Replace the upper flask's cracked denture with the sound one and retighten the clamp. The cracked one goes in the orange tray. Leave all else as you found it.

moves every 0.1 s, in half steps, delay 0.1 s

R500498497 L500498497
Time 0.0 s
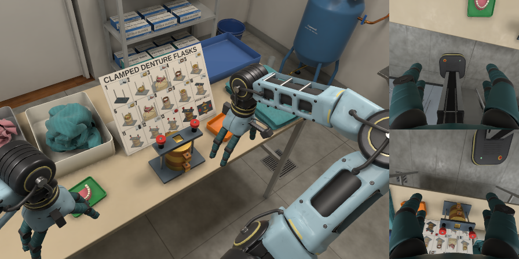C548 R535658383500600502427501432112t519434631i519566631m481566631r481434631e582583319 L440655314501600502569497573112t519566631i519434631m481434631r481566631e403620252

B500498500
B501492498
B502484496
L504500501 B503477495
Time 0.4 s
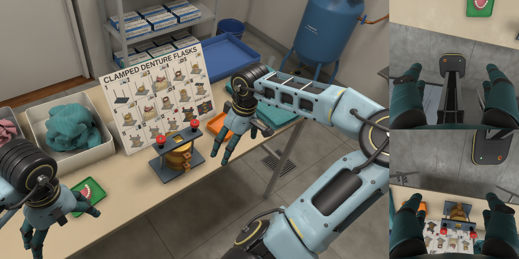C548 R537657384501600502427502432112t519434631i519566631m481566631r481434631e583583320 L442654316501600503569497572112t519566631i519434631m481434631r481566631e404619253

B504470494
B505463492
B505457491
B506452490
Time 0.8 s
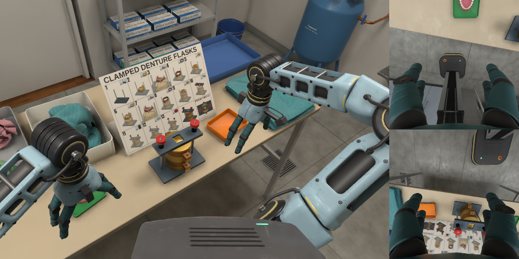C548 R549657395501600502425501434112t519434631i519566631m481566631r481434631e592583329 L452655329501600502570497571112t519566631i519434631m481434631r481566631e412619266

B507448489
B507444488
B507442487
B507441487
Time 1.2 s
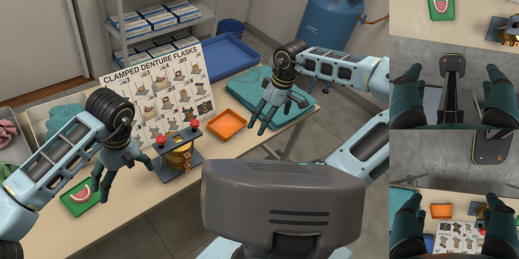C548 R569657413501600502423501436112t519434631i519566631m481566631r481434631e609583344 L470655350501600502573497569112t519566631i519434631m481434631r481566631e427619287

B507441487
B507441488
B507443488
B506446489
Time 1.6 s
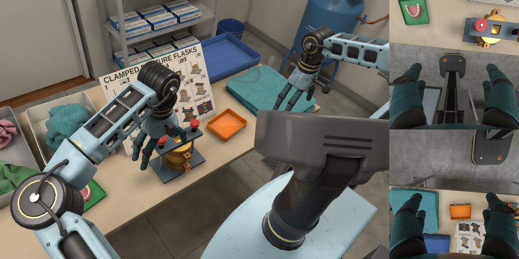C548 R592658431500600501421501439112t519434631i519566631m481566631r481434631e629583361 L491655372501600502575498566112t519566631i519434631m481434631r481566631e445619311

B506450489
B506455490
B505461492
B504467493
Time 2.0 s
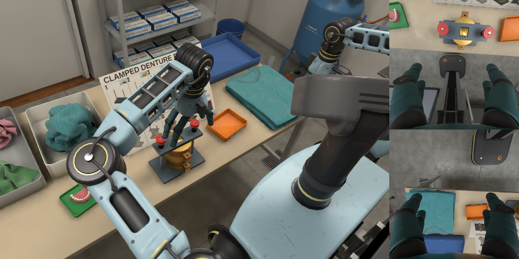C548 R611658445500600501419501442112t519434631i519566631m481566631r481434631e647583374 L508655390501600502577498563112t519566631i519434631m481434631r481566631e461620330

B503474494
B502481496
B501489498
hold
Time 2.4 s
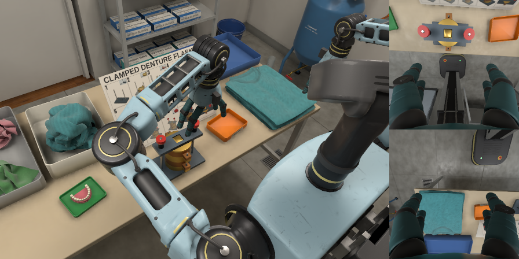C548 R620658452500600501418501443112t519434631i519566631m481566631r481434631e656583381 L517655398501600502578498562112t519566631i519434631m481434631r481566631e469620341

hold
hold
hold
R503504500499504504500e511514506
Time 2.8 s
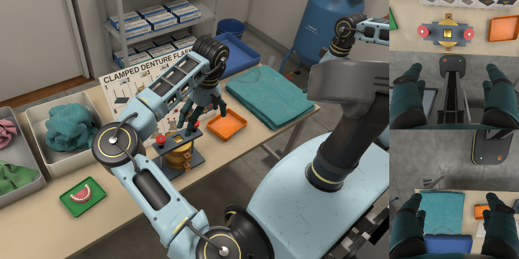C548 R620657451501600502418502443112t519434631i519566631m481566631r481434631e657583382 L516655398502600502578497562112t519566631i519434631m481434631r481566631e470620341

R501510499496508513500e524530507
R493516496494514520500e539550509
R482522495490518527500e551574518
R468530495485520534500e555596528
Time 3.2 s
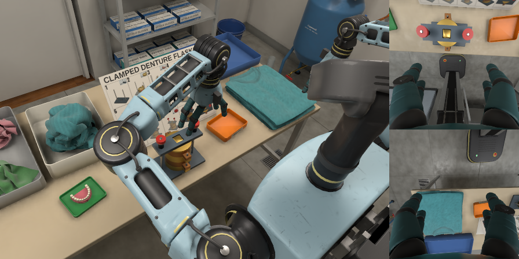C548 R620659452493600499415493448112t519434631i519566631m481566631r481434631e660587383 L517655398501600502578498562112t519566631i519434631m481434631r481566631e471620342

R449536499481518538500e550618543
R424538499477512539500e536632560
R395532498471506536500e513640582
R366520494471498531500e486634597
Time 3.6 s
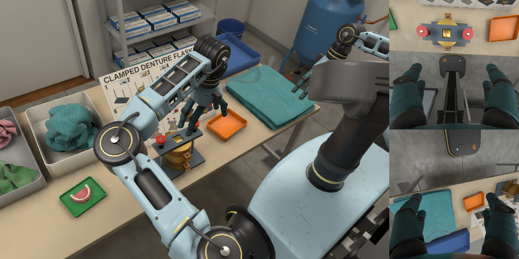C548 R611666452471595489414469459112t519434631i519566631m481566631r481434631e669605388 L517655398501600502578498562112t519566631i519434631m481434631r481566631e470620342

R342502489473488524500e454618614
R326482482479480512500e420596622
R321460473487474501500e392562624 Le503498500
R325440466499470490500e372522618 Le501500501
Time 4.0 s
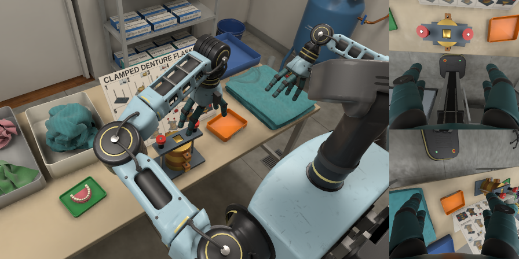C548 R584666450461588472422453459112t519434631i519566631m481566631r481434631e663626406 L517655398501600502578498562112t519566631i519434631m481434631r481566631e470620341

R338422459510470482500e360480603 Le503502503
R356412455522474473500e360444580
R378410451530480468500e363424557
R402410453536488468500e376412534
